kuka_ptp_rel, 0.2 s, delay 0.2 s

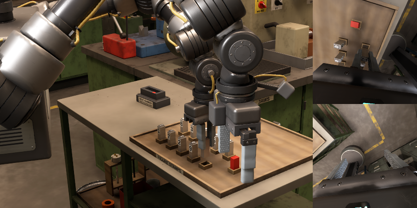R joints 137 -14 128 115 49 32 172, 462 -389 1089, 0 0 -100, 0 -100 0, 110. L joints 108 -4 -121 86 -59 20 112, 531 12 932, 0 0 -100, -93 -38 -1, 19. Torso joints 729. Camera 173 -1159 1510, 18 92 -35, 98 -20 -4

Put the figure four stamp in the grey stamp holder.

R: PTP_REL {A1 0.05, A2 0.04, A3 -0.06, A4 0.04, A5 0.01, A6 0.03, A7 -0.08}
L: PTP_REL {A1 1.93, A2 6.09, A3 -0.98, A4 5.91, A5 0.40, A6 -1.17, A7 -0.77}
L: GRIP(0.0)
